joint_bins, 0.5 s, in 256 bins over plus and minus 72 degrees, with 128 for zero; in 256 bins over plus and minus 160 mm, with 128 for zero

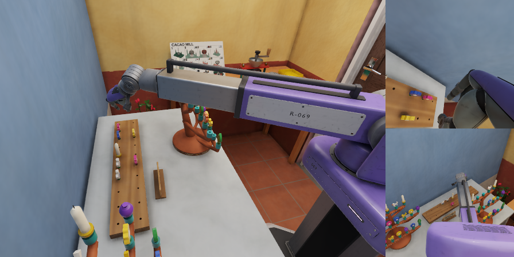R joints 31 89 222 -21 -47 -9, 728 -479 1010, -16 -43 -89, 92 -38 2, 14, tips 15 24 122, 15 70 123, 6 36 87, -9 32 79, -18 32 70. Torso joints 710. Base. Camera 595 299 1468, -17 -78 -60, -98 19 4

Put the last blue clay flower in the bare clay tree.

128 115 162 121 146 124 38 128 128 128 128 128 128 128 128 128 128 128 128 128 128 128 128 128 128 128
